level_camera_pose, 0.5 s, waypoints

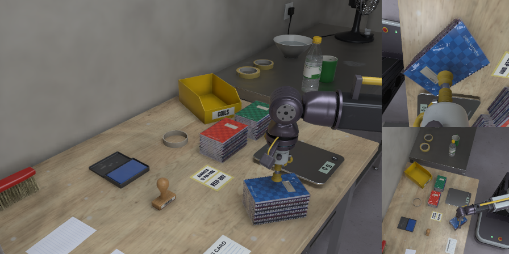R 192 542 705, 0 100 0, -96 0 28, 40. Camera 636, -1 49 87, 100 2 0
R548636426500600500404500528040

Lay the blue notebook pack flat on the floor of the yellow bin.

R548642426500600500404500528000
